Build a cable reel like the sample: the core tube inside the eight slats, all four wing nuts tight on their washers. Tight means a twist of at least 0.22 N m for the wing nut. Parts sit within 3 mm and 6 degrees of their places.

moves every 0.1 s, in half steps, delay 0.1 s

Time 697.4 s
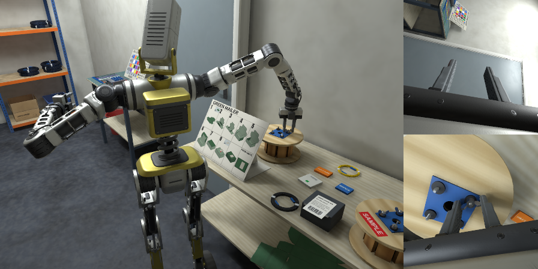C526 R612663597500600500599500488033e574556565 L330614605506500600500400500050e351614483

hold
R498500499500500500514
R498500499500500500510
hold
hold
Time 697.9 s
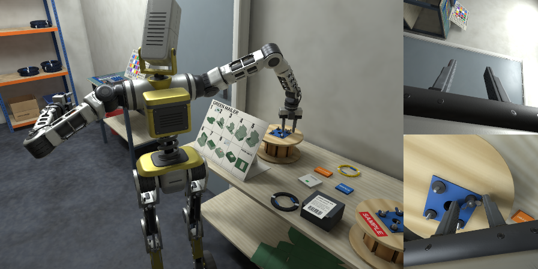C526 R612663597500600500599500488043e574556565 L330614605506500600500400500050e351614483

R502500501500492500500
R502500501500456500500
R500500500500416500500
R500500500500398500500
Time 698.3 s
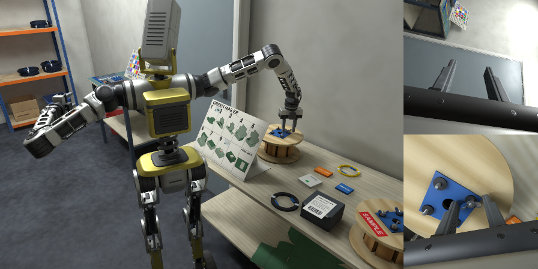C526 R612663597500600500600500509043e574557564 L330614605506500600500400500050e351614483

R501500498500394500500
R501500498500394500500
R500500500500394500500
R499500502500394500500
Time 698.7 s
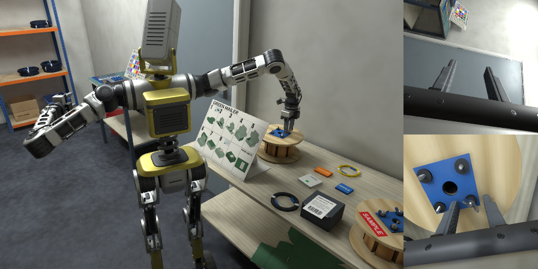C526 R612663597500600500564500577043e575561557 L330614605506500600500400500050e351614483

R502500501500394500500
R500500500500396500500
R500500500500396500500
R500500500500394500500
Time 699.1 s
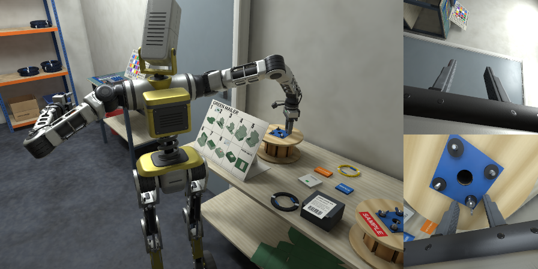C526 R612663597500600500491500600043e575565552 L330614605506500600500400500050e351614483

R500500500500394500500
R501500498500394500500
R502500501500394500500
R502500501498394499500
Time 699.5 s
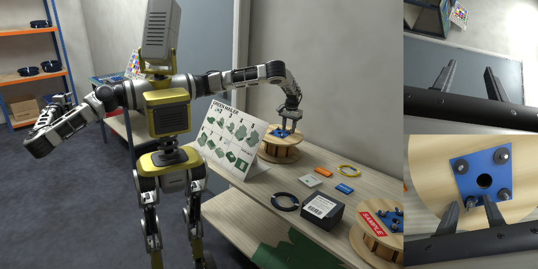C526 R613663597500600501423500564043e575570548 L330614605506500600500400500050e351614483

R500500500500400500500
R500500500500438500500
R500500500500478500500
hold
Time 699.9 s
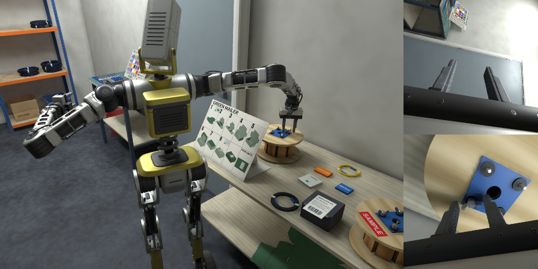C526 R613663597500600500401500513043e575573546 L330614605506500600500400500050e351614483

hold
R500500500500500500460
R500500500500500500460
R500500500500500500461
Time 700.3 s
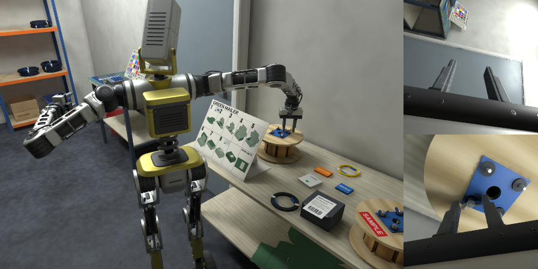C526 R613663597500600500401500512033e575573546 L330614605506500600500400500050e351614483

hold
R501500498500506500500
R501500498500538500500
R501500498500574500500
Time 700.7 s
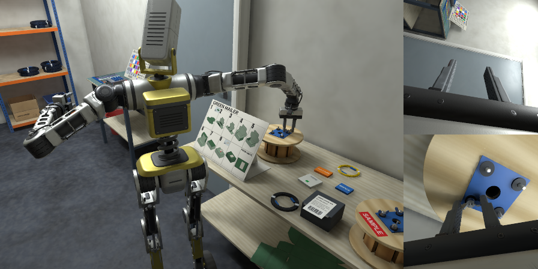C526 R613663597500600501401500517033e575573546 L330614605506500600500400500050e351614483

R501500498500592500500
R500502500500594500500
R500500500500594500500
R500500500500588500500
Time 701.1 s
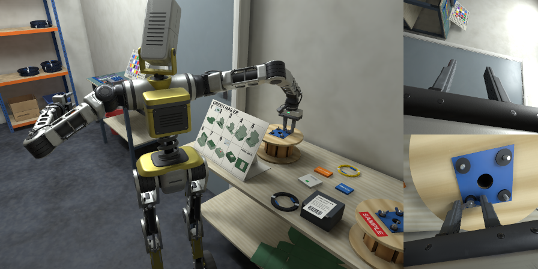C526 R613663597500600501433500574033e575570548 L330614605506500600500400500050e351614483

R500500500500556500500
hold
R500500500500504500500
hold
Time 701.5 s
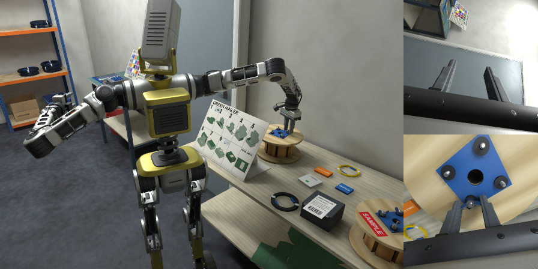C526 R613663597501600500461500592033e575568550 L330614605506500600500400500050e351614483

hold
R500500500500538500500
R500500500500578500500
R500500500500592500500
R500500500499594502500
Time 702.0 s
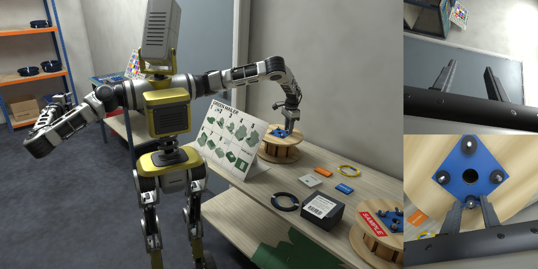C526 R613663597501600500488500599033e575566552 L330614605506500600500400500050e351614483

R500500500499594502500
R500500500500588500500
R500500500498556499500
hold
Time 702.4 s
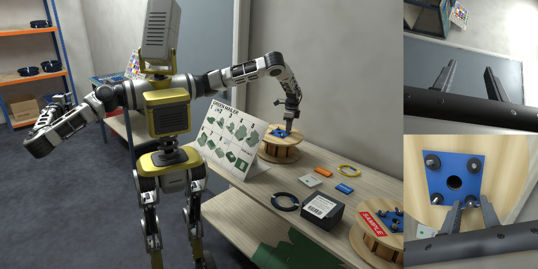C526 R613663597500600500553500585033e575562556 L330614605506500600500400500050e351614483

hold
R500500500500500500500
hold
R500500500500506500500
R500500500500538500500
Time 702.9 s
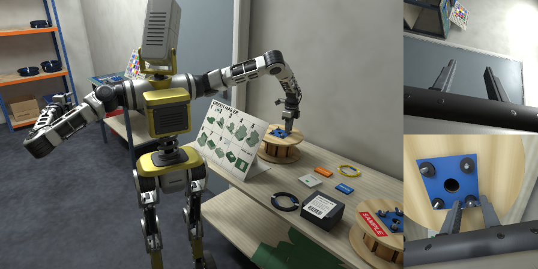C526 R613663597500600500560500580033e575562557 L330614605506500600500400500050e351614483

R500500500500574500500
R500500500500590500500
R500500500500594500500
R500500500500594500500
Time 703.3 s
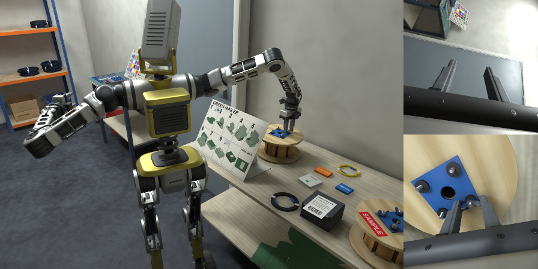C526 R613663597500600500589500546033e574560560 L330614605506500600500400500050e351614483

R500502500500588500500
R500502500500556500500
hold
hold
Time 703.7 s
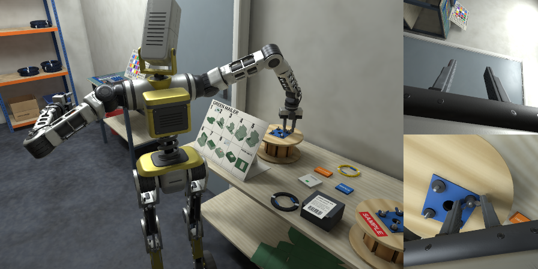C526 R613663597500600500599500489033e574557565 L330614605506500600500400500050e351614483

hold
R500502500500500500514
R500502500500500500510
hold
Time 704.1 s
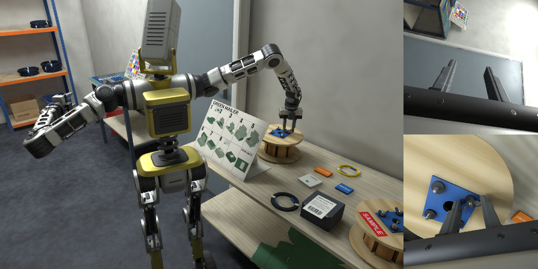C526 R613663597500600500599500488046e574557565 L330614605506500600500400500050e351614483

hold
R500498500500476500500
R500498500500434500500
R500500500500406500500
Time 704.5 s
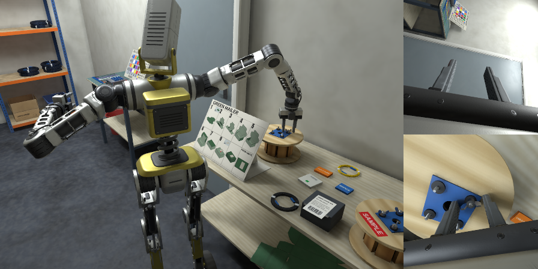C526 R613664597500600500600500494043e574557564 L330614605506500600500400500050e351614483

R498500499500396500500
R500500500500394500500
R500500500500394500500
R502500501500394500500
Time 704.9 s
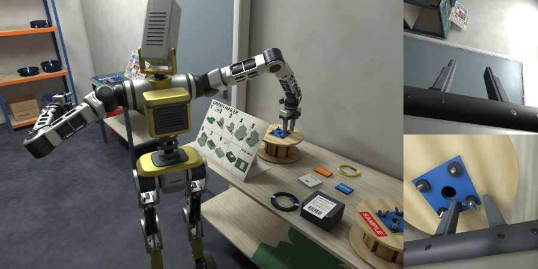C526 R612663597500600500578500563043e575561558 L330614605506500600500400500050e351614483

R500500500500394500500
R500498500500394500500
R500498500500394500500
R502500501500394500500
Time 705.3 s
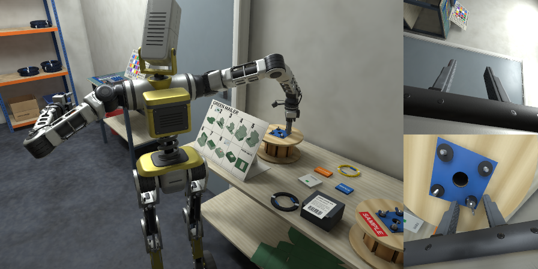C526 R612663597500600500510500599043e575565552 L330614605506500600500400500050e351614483

R500500500500394500500
R500500500500394500500
R500500500500394500500
R500500500500394500500
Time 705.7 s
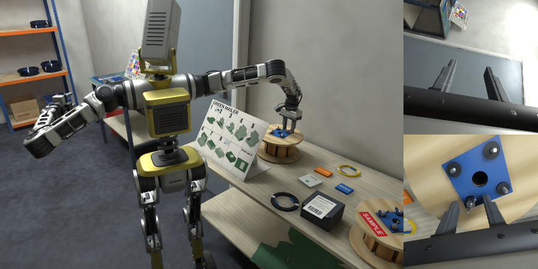C526 R612663597500600500437500578043e575569548 L330614605506500600500400500050e351614483

R500500500500394500500
R500500500500418500500
R500500500500460500500
hold
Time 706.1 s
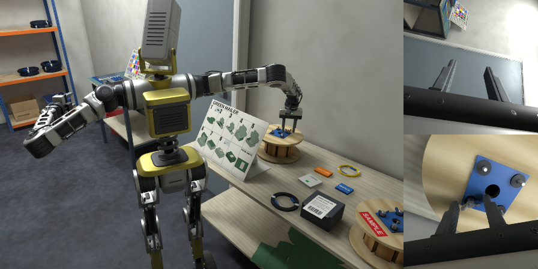C526 R612663597500600500401500517043e575573546 L330614605506500600500400500050e351614483

hold
R500500500500500500460
R500500500500500500460
R500500500500500500467
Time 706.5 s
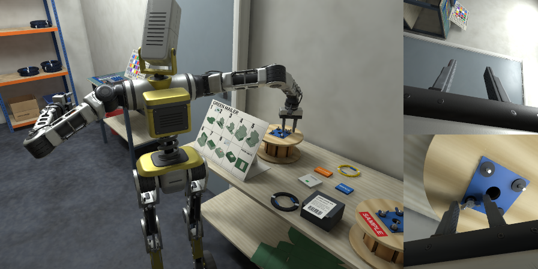C526 R613663597500600500401500512033e575573546 L330614605506500600500400500050e351614483

hold
R500500500500506500500
R500500500500540500500
R500500500500574500500
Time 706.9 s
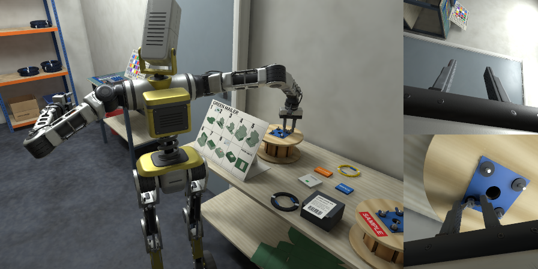C526 R613663597500600500401500517033e575573546 L330614605506500600500400500050e351614483

R500500500500590500500
R502500501500594500500
R500500500500596500500
R500500500500588500500
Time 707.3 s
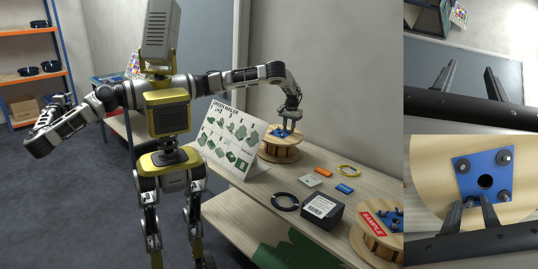C526 R613663597500600500433500574033e575570548 L330614605506500600500400500050e351614483

R500500500500556500500
hold
hold
hold
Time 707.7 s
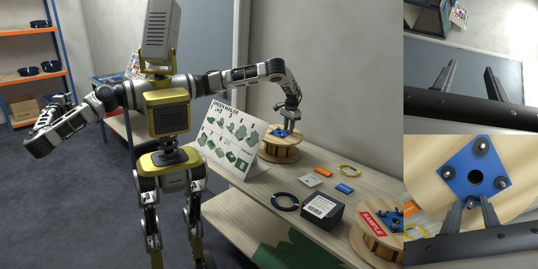C526 R613663597500600500461500592033e575568550 L330614605506500600500400500050e351614483

R500500500500538500500
R500500500500578500500
R500500500500594500500
R500500500500594500500
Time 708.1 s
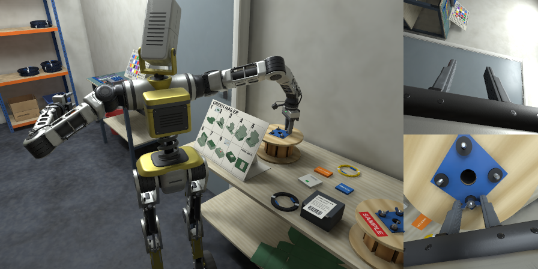C526 R613663597500600500496500600033e575566551 L330614605506500600500400500050e351614483

R500500500500594500500
R500500500499590502500
R500500500500558500500
hold
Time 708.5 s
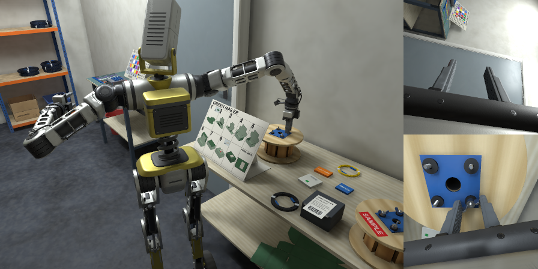C526 R613663597500600500557500582031e575563556 L330614605506500600500400500050e351614483

R500498500500502500500
hold
hold
hold
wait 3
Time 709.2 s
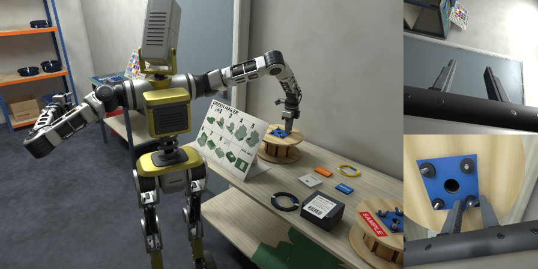C526 R612663597500600500560500580030e575562556 L330614605506500600500400500050e351614483

R499498497
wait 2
R498498499500500500515
R498498499500500500513
R500498500
hold
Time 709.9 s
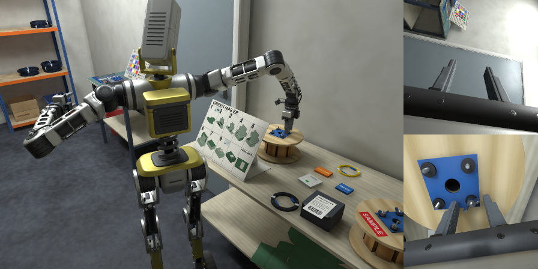C526 R612663597500600500560500580043e575562556 L330614605506500600500400500050e351614483

R500500500500476500500
R500500500500432500500
R500500500500402500500
R500500500500392500500
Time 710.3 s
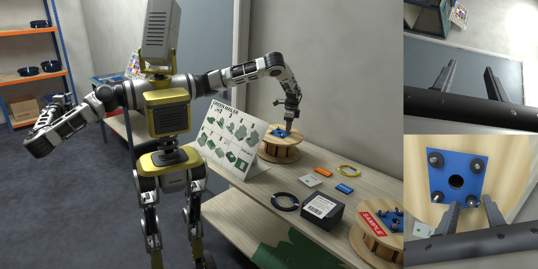C526 R612663597500600500532500595043e575563554 L330614605506500600500400500050e351614483

R500500500500414500500
R500500500500458500500
hold
R500500500500500500500
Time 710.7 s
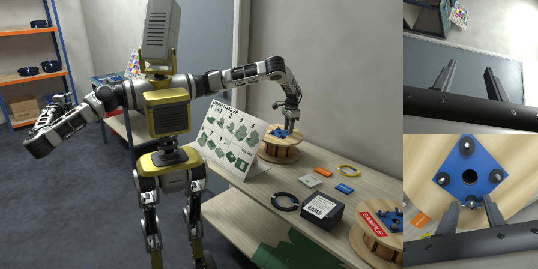C526 R612663597500600500483500599043e575566551 L330614605506500600500400500050e351614483

R500500500500500500460
R500500500500500500460
R500500500500500500464
R500500500
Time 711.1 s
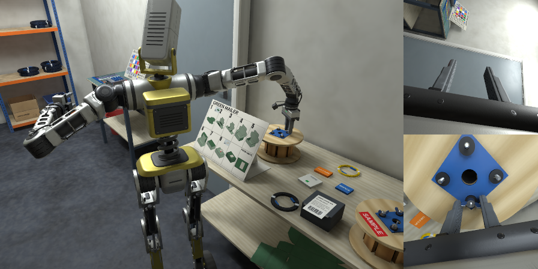C526 R612663597500600500483500599032e575566551 L330614605506500600500400500050e351614483

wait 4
R500502500
hold
hold
R500502500500520500500
R500502500500536500500
R500502500500528500500
R500502500500512500500
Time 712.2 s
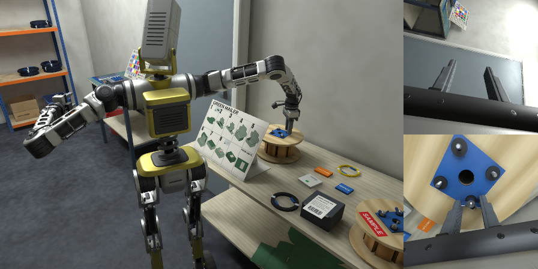C526 R612663597500600500498500600032e575566551 L330614605506500600500400500050e351614483

hold
hold
R500502500500522500500
R500502500500538500500
